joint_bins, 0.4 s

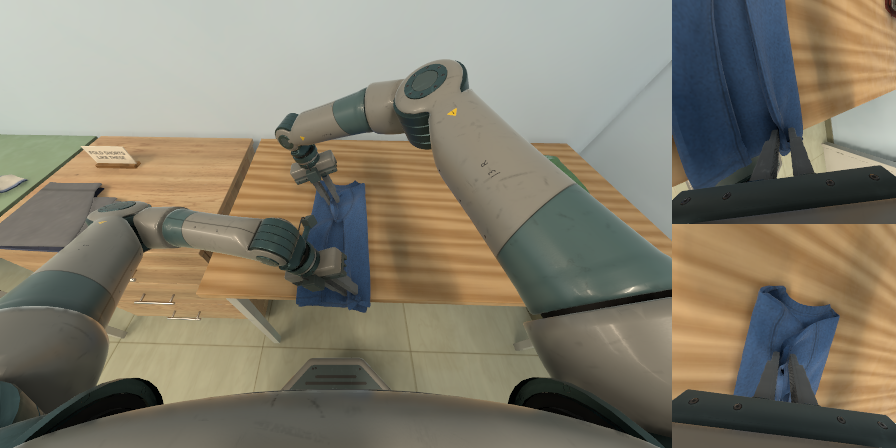R joints 98 -8 -124 63 -75 84 -116, 661 11 33, 0 -38 -93, 4 -93 38, 18. L joints 63 32 -88 140 57 -68 103, 352 -32 25, 0 -54 -84, -6 -84 54, 18. Torso joints 656. Base. Head 0 52. Camera 131 1 574, 62 0 -79, 0 -100 0

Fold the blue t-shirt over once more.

128 128 129 128 128 127 128 35 130 126 128 129 130 124 131 35 128 128 128 128 128 128
